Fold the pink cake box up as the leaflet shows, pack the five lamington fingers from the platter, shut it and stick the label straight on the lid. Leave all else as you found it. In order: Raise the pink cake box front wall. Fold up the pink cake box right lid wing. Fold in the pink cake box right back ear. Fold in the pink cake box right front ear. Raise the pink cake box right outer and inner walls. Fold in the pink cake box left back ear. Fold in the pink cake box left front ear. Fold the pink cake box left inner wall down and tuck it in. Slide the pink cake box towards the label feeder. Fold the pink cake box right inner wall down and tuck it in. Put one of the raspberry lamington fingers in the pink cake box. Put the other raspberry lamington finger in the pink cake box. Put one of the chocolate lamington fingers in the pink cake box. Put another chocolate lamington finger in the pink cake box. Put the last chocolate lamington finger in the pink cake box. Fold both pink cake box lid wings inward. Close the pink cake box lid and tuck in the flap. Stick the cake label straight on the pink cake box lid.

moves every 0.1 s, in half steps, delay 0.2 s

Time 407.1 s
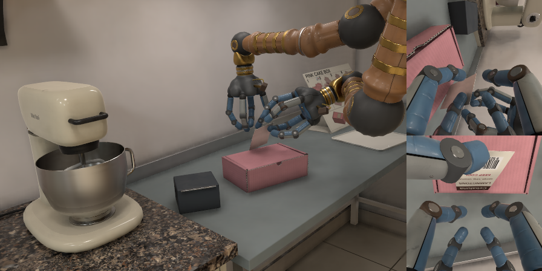C516 R535584567502600497406503533044t500468679i532500679m500531679r469500679e601506488 L550577536407537498475436428049t500534679i535500679m500465679r465500679e588548437

R507504490 L517526483
R509506487 L517528485
R509508485 L515526487
R509508483 L515526487
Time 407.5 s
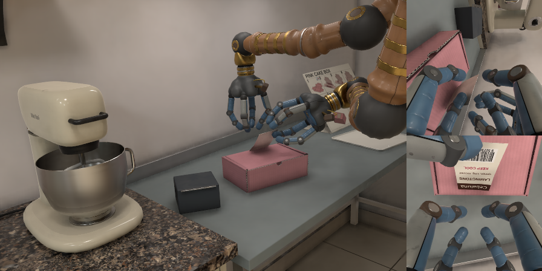C516 R536585565502600498406502533044t500468679i532500679m500531679r469500679e602507487 L553582533407538498475436428049t500534679i535500679m500465679r465500679e591549434

R511510483 L513526489
R513510483 L511524491
R511510485 L510520493
R509508487 L508514495
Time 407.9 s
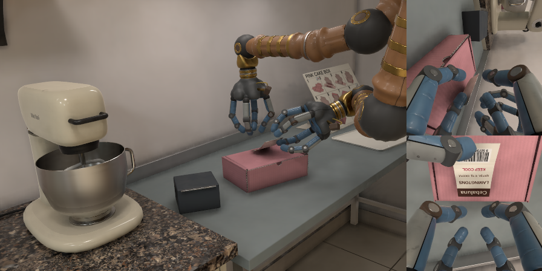C516 R537587562502600498406502533044t500468679i532500679m500531679r469500679e604510484 L556588531407537498475436428049t500534679i535500679m500465679r465500679e592550433

R507506488 L504508498
R507504490500502500500 L500504498
hold
L502500498
